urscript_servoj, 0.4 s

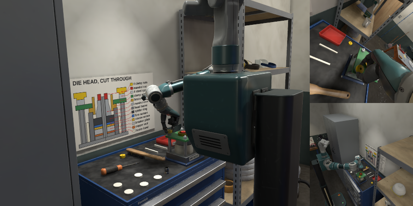R joints 101 48 -111 101 75 -107 148, 514 -283 154, 1 1 -100, -12 -99 -1, 11, tips 15 29 124, 15 66 125, 7 45 63, -10 43 56, -22 42 51. Torso joints 848. Base. Camera -296 634 496, 69 -70 -16, -72 -70 -4
servoj([1.7638, 0.8403, -1.9432, 1.7706, 1.3129, -1.8660, 2.5851])
rq_move(225)
set_thumb([0.015, 0.029, 0.124])
set_index([0.015, 0.066, 0.125])
set_middle([0.007, 0.045, 0.063])
set_ring([-0.010, 0.043, 0.056])
set_little([-0.022, 0.042, 0.051])
set_torso([0.848])
set_base([0.000, 0.000, 0.0000])

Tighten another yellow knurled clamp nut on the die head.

servoj([1.8430, 0.7442, -2.0849, 1.6156, 1.5629, -1.8556, 2.8263])
rq_move(223)
set_thumb([0.014, 0.027, 0.124])
set_index([0.015, 0.067, 0.125])
set_middle([0.007, 0.044, 0.064])
set_little([-0.021, 0.042, 0.051])
set_base([0.000, 0.000, -0.0005])
